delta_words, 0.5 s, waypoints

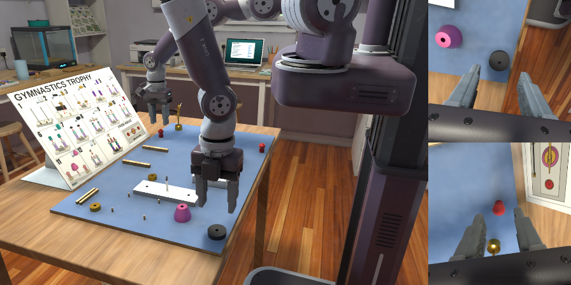R -207 395 1107, 0 100 0, -94 0 34, 42. L 6 378 547, 0 100 1, 94 0 -33, 56. Base. Camera 471, 0 40 92, 100 0 0

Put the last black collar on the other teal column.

R right 0 tipaway 0 L down 70 near 2 tipaway 0 B500500500
